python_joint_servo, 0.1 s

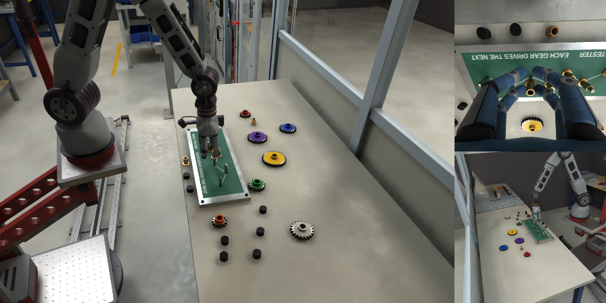R joints 28 22 129 0 29 -106, 636 -196 926, 0 0 -100, 22 98 0, 8, tips 19 -12 147, 18 12 147, -18 14 147, -18 -14 147. Torso joints 430. Base. Camera 358 -970 1548, 33 73 -60, 91 -41 0
arm.servo_j([0.493, 0.384, 2.253, -0.004, 0.505, -1.841])
arm.gripper.move(0.008)
arm.move_thumb(0.019, -0.012, 0.147)
arm.move_index(0.018, 0.012, 0.147)
arm.move_middle(-0.018, 0.014, 0.147)
arm.move_ring(-0.018, -0.014, 0.147)
torso.move(0.430)
base.move(0.000, 0.000, 0.000)

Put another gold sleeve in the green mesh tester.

arm.servo_j([0.494, 0.407, 2.262, -0.004, 0.474, -1.841])
arm.gripper.move(0.009)
arm.move_index(0.018, 0.013, 0.146)
arm.move_middle(-0.018, 0.003, 0.143)
arm.move_ring(-0.018, -0.003, 0.143)
